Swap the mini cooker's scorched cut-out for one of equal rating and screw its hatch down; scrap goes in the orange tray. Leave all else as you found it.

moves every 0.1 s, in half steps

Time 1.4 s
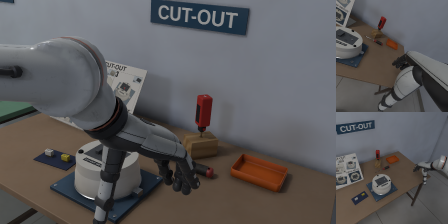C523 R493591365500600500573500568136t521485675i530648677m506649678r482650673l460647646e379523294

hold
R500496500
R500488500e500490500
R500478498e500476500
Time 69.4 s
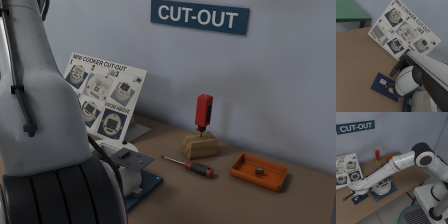C523 R408629481501600503543497590012t521543676i522590678m509562605r486557593l470555585e441504374

R489538502507500497500
R494532501
R498528500
R500524498
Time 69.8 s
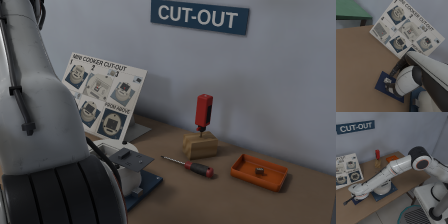C523 R407636481502600504544495590012t521543676i522590678m509562605r486557593l470555585e438509376

R502524498
R500512498
hold
hold
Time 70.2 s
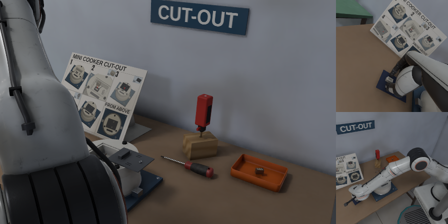C523 R407638481502600505544495590012t521543676i522590678m509562605r486557593l470555585e437511377

hold
R502500498t500502500i500497500
Rt500504500i500495500
Ri500495500
Rt500504500i501494500
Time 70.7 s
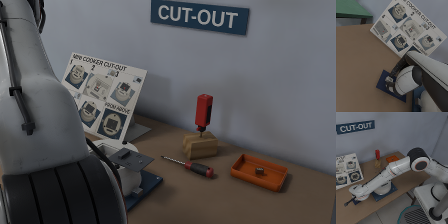C523 R407639481502600505544495590006t522546676i522586678m509562606r486557593l470555585e437511377

Rt500503500i501494500
Rt500503500i501494500
Rt500504500i501494500
Rt500502500i500496499
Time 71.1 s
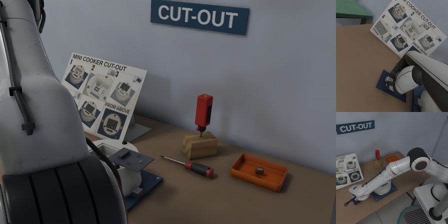C523 R407639481502600505544495590002t522549677i523581679m509562606r486557593l470555585e437511377

R500498498t500508497i501491496m500500497r500500497l500500497
Rt501515495i502485494m500499495r500500496l501500496
Rt502517494i503484494r500500496
Rt502517495i503484494m500500495r500500496l501501496
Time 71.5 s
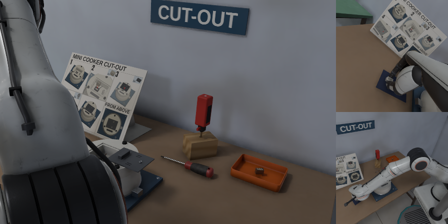C523 R407639481502600505544495590000t522550676i523579678m509561601r486557589l470556581e437511377

Rm500500495r500500496
Rr499500496l501501497
Rm500500496r499501496l500501497
R502496498m500500496r500501496l500501497
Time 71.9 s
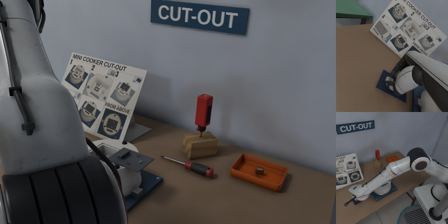C523 R407639481502600505544495590000t522550676i523579678m509562595r486558584l470557576e437511377

R502484498
R503470496m500500496r500501497l500501497
R514448491500502500500
R526428483m500501497r499502498l500501498
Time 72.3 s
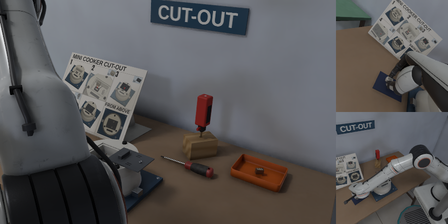C523 R409631480502600505544494589000t522550676i523579678m509562591r486559581l469558573e439507375

R540418475500504500500
R551418469500506500500m500502498r499502499l500501499
R560424463498506500500
R568430456498506500500
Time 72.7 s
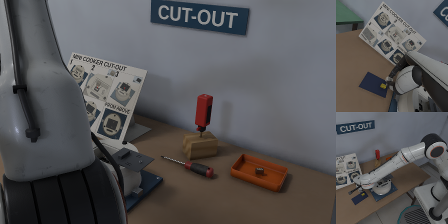C523 R420614473502600506548494588001t522550676i523579678m509564589r485560580l469560572e447493365

R575446452498506500500
R582462447498506500500
R586476446498506500500
R588486444498508498500
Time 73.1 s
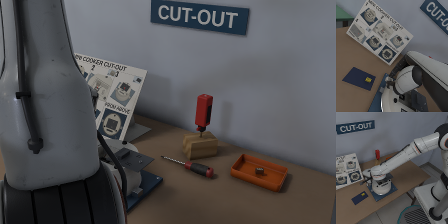C523 R438606462502600506551494586001t522550676i523579678m509564589r485560580l469560572e457482354

R590494444496506497500
R588500446496506499500
R581502449498506500500
R566506456
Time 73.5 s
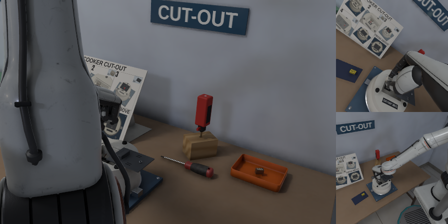C523 R455606451502600505555495584001t522550676i523579678m509564589r485560580l469560572e465476345

R545520470498504498500
R526534483
R512540492
R505534495
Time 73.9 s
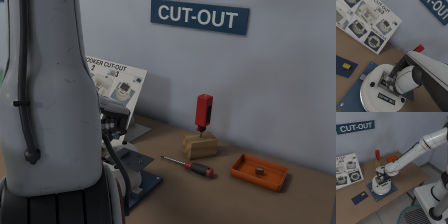C523 R460614448503600504556495583001t522550676i523579678m509564589r485560580l469560572e466476346

R500518498
R500504498
hold
hold
R502508500500504500500
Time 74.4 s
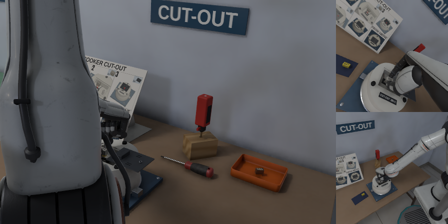C523 R460615448503600504556495583001t522550676i523579678m509564589r485560580l469560572e466477347

R502516500498506502500
R502514498498506502500
R502508498
R500504498
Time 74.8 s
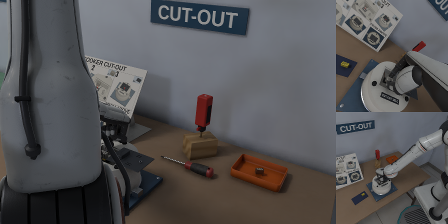C523 R461618448502600502559497581001t522550676i523579678m509564589r485560580l469560572e465478350

R500504500t503517495r500501499
R500506498
R500506498
hold
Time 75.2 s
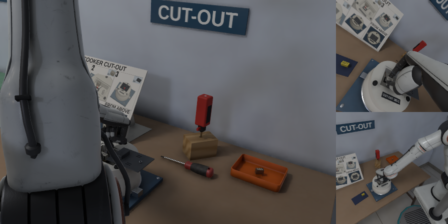C523 R460620448502600503559496581001t522550676i523579678m509564589r486561579l469560572e464479351

hold
hold
R500504498
R500508498
